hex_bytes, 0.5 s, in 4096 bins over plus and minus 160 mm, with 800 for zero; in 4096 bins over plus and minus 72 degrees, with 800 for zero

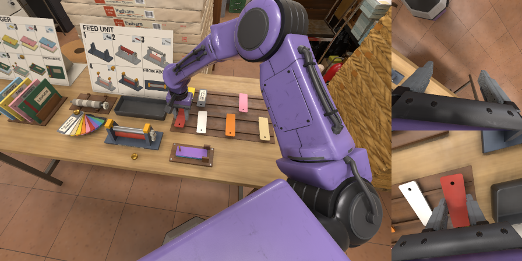R -61 576 466, 0 100 0, -98 0 19, 39. L -516 364 26, 0 100 0, -89 0 -45, 94. Base. Head -27 56. Camera 618, 0 83 56, 100 0 0

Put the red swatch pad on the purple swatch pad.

9207696817F97FCA3CA2E800800800800800800000800800800800800
